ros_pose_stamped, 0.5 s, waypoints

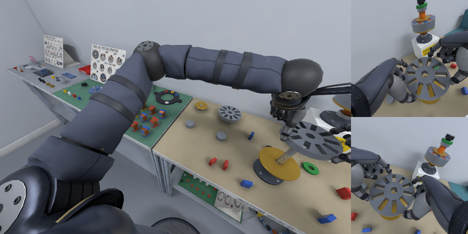R 487 -257 238, 6 35 -94, 98 -21 -1, 52, tips 7 6 123, 18 102 123, 7 43 74, -10 41 66, -22 40 59. L 508 -161 238, -7 -34 -94, -98 19 0, 54, tips 6 -3 123, 19 -101 123, 6 -44 74, -10 -40 66, -21 -39 59. Base. Camera 125 38 521, 64 34 -69, 47 -88 0
right_pose: {position: {x: 0.4873, y: -0.2566, z: 0.2379}, orientation: {x: -0.765, y: -0.619, z: -0.135, w: 0.118}}
right_gripper: {position: 0.0520}
right_thumb: {thumb_x: 0.0066, thumb_y: 0.0056, thumb_z: 0.1232}
right_index: {index_x: 0.0181, index_y: 0.1019, index_z: 0.1227}
right_middle: {middle_x: 0.0066, middle_y: 0.0433, middle_z: 0.0742}
right_ring: {ring_x: -0.0102, ring_y: 0.0407, ring_z: 0.0655}
right_little: {little_x: -0.0218, little_y: 0.0395, little_z: 0.0594}
left_pose: {position: {x: 0.5085, y: -0.1610, z: 0.2380}, orientation: {x: 0.627, y: -0.759, z: 0.114, w: 0.137}}
left_gripper: {position: 0.0540}
left_thumb: {thumb_x: 0.0057, thumb_y: -0.0034, thumb_z: 0.1232}
left_index: {index_x: 0.0186, index_y: -0.1010, index_z: 0.1235}
left_middle: {middle_x: 0.0060, middle_y: -0.0439, middle_z: 0.0743}
left_ring: {ring_x: -0.0095, ring_y: -0.0401, ring_z: 0.0662}
left_little: {little_x: -0.0210, little_y: -0.0390, little_z: 0.0594}
base: {forward: 0.0000, left: 0.0000, turn_left: 0.000}

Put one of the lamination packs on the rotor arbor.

right_pose: {position: {x: 0.4841, y: -0.2469, z: 0.2188}, orientation: {x: -0.760, y: -0.622, z: -0.144, w: 0.122}}
right_gripper: {position: 0.0373}
right_thumb: {thumb_x: 0.0304, thumb_y: 0.0229, thumb_z: 0.1218}
right_index: {index_x: 0.0230, index_y: 0.0840, index_z: 0.1256}
right_middle: {middle_x: 0.0066, middle_y: 0.0434, middle_z: 0.0736}
right_ring: {ring_x: -0.0102, ring_y: 0.0407, ring_z: 0.0652}
right_little: {little_x: -0.0215, little_y: 0.0395, little_z: 0.0594}
left_pose: {position: {x: 0.4993, y: -0.1723, z: 0.2205}, orientation: {x: 0.623, y: -0.761, z: 0.116, w: 0.142}}
left_gripper: {position: 0.0394}
left_thumb: {thumb_x: 0.0302, thumb_y: -0.0237, thumb_z: 0.1227}
left_index: {index_x: 0.0230, index_y: -0.0831, index_z: 0.1257}
left_middle: {middle_x: 0.0060, middle_y: -0.0439, middle_z: 0.0744}
left_ring: {ring_x: -0.0096, ring_y: -0.0402, ring_z: 0.0655}
left_little: {little_x: -0.0207, little_y: -0.0390, little_z: 0.0594}
